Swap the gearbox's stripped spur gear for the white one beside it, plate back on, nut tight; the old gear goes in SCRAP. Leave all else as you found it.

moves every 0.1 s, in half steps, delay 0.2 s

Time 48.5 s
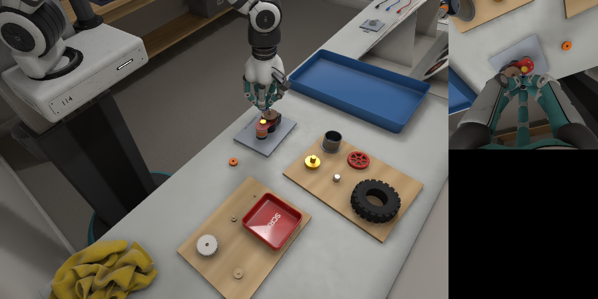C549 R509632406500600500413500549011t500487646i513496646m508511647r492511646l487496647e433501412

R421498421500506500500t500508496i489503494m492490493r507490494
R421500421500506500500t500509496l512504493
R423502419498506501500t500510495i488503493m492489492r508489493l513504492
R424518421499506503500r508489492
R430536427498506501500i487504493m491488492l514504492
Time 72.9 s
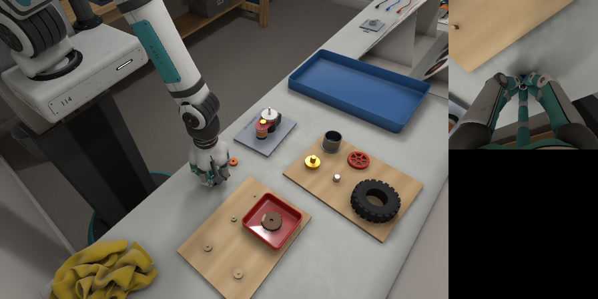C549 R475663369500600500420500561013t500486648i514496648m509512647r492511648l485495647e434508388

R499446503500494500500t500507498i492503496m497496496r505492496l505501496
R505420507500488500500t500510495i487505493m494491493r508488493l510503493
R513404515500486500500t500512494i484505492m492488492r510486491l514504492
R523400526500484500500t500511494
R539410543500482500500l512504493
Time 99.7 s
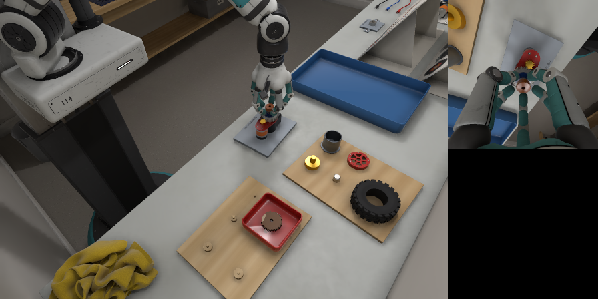C549 R518642415500600500457500590035t500475647i524492647m515520647r485521646l476492646e443510416

R497498499500454500500
hold
hold
hold
Rt500504500i497501500m498497500r502498500l502501500
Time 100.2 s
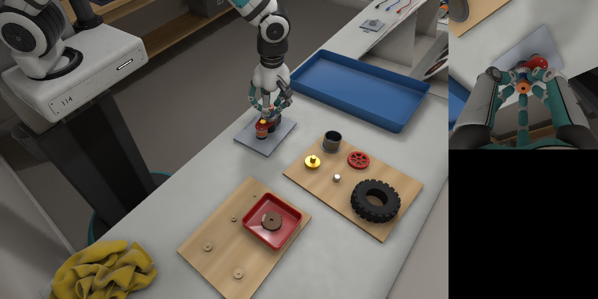C549 R518643415500600500420499560035t500475647i524492647m515520647r485521646l476492646e443510416

R496500501t500505500i495502500m497496500r503496500l504501500
Rt500506500i495502500m497496500l504501500
Rt500506500i495502500m497496500r503496500l504501500
Rt500506500i494502500m497496500r503496500l504501500
Rt500500499i494502499m497495499r503496500l504501500
Ri499500499m500499499r500499500l505502500
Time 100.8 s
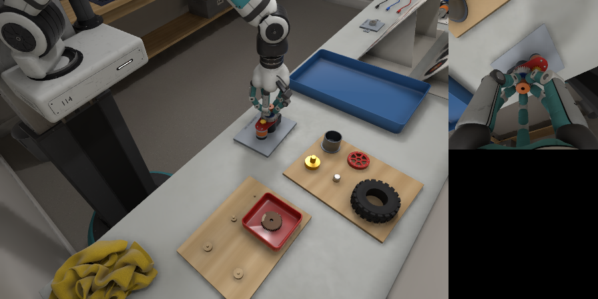C549 R517643415500600500420500560025t500480647i519494647m512516647r488517647l479493646e443510416

R498498501500504500500t500509496i491503495m495492495r505493495l508502496
R498498501499524498500t500516493i483506489m490486490r510487490l515505490
R497498499499548498500t500517492i479507487m487483488r512484489l518506488
R497498499500574500500t500514494i482506490m489486491r509487492l514504492
R497496499500592500500l514503492
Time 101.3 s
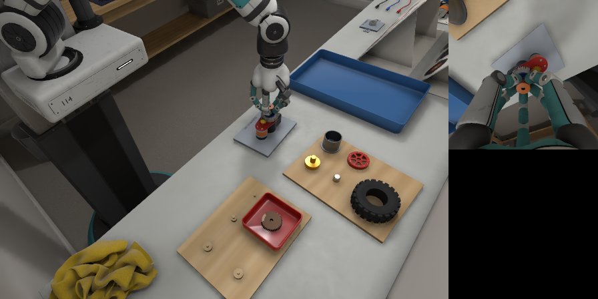C549 R518643415500600500428500569020t500482647i517494647m511515647r490515646l483495646e443510416

R497496499500602500500t500515492i481506489m488484489r510485490l516504491
R498498501500604500500t500517490i478507486m486481486r512482487l519504488
R498498501500604500500i477507485m486480485r513481486l520505487
R498498501502604499500t500517490
R498498501502604499500l520505488
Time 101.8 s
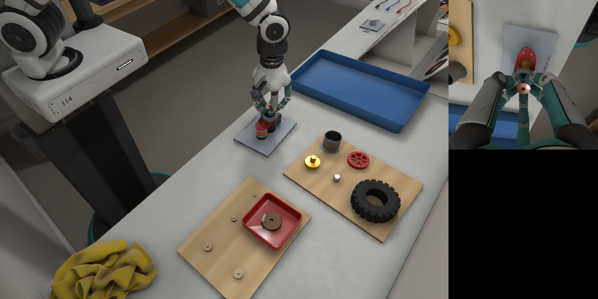C549 R518643415500600500497500600020t500483647i517495647m510515647r489515646l483495646e443510416

R497496499500606500500
R497496499500606500500
R498498501499604498500
R497498499499604498500
R497496499500604500500
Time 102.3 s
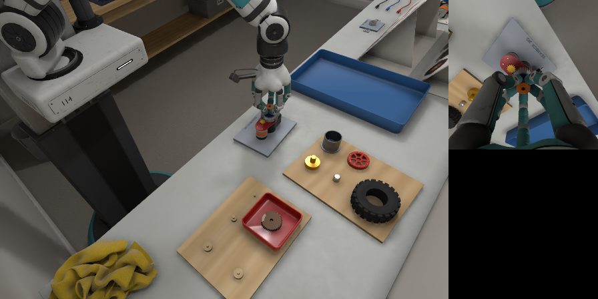C549 R517643415499600500580500559020t500483647i517495647m510515647r489515646l483495646e443510416

R499498498500604500500
R499498498500604500500
R497498499499604498500
R497498499499604498500
R497498499500604500500
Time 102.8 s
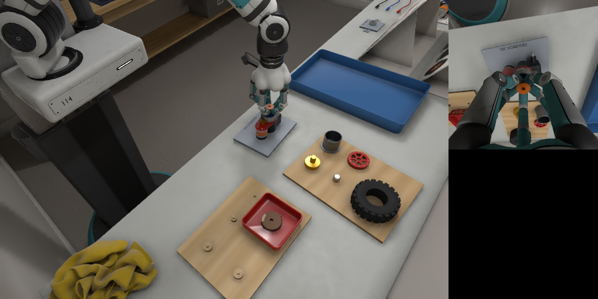C549 R517643415499600500591501459020t500483647i517495647m510515646r489515646l483495646e443511416

R497498499500604500500
R497498499499604498500
R497498499499604498500
R497498499500604500500
R496498498500604500500
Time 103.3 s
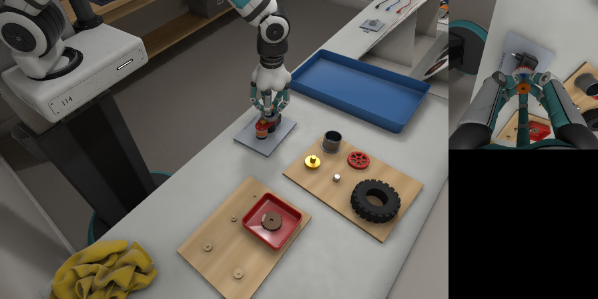C549 R518643415500600500528500404020t500483647i517495647m510515646r489515646l483495646e443511416

R496498498500606500500
R497498499500606500500
R497498499500604500500m487480486r513482487
R497498499500604500500
R497498499500602500500
